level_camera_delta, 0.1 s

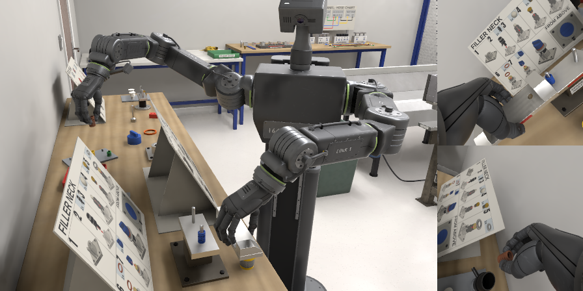R -343 331 972, 0 100 -1, -50 0 -87, 11, tips 13 28 104, 19 51 105, 5 51 106, -8 34 48, -18 34 44. L 43 447 622, -1 100 0, 96 1 29, 40, tips 12 -13 105, 17 -65 106, 3 -66 105, -11 -66 102, -23 -61 91. Base. Camera 618, 0 39 92, 100 -1 0

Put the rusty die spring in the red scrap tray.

R465536546500500501489t501512496i499494498m499493497r500500500l500500500 L500499500500500500485t501476495i500513498m500507498r500504500l500500500 B500500500
